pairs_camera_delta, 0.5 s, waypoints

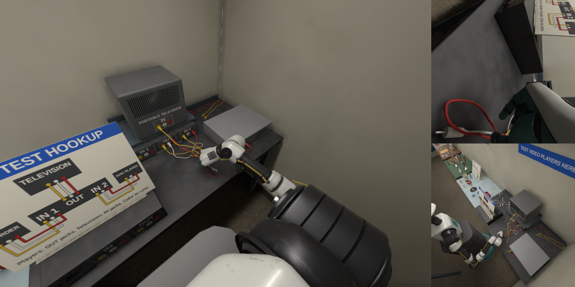R -53 99 753, -26 24 94, -89 32 -33, 11, tips 15 29 124, 15 65 125, 7 44 74, -10 40 66, -21 39 59. Base. Head -38 45. Camera 668, 1 -69 -73

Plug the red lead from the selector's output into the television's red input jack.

position x=-4 y=+18 z=+19 rotation rx=+0.4 ry=-0.1 rz=+0.0 grip=-1 thumb thumb_x=+0 thumb_y=+1 thumb_z=+0 index index_x=+0 index_y=+0 index_z=+0 middle middle_x=+0 middle_y=+0 middle_z=+0 ring ring_x=+0 ring_y=+0 ring_z=-1 little little_x=+0 little_y=+0 little_z=+0 | base forward=+0 left=+0 turn_left=+0.0
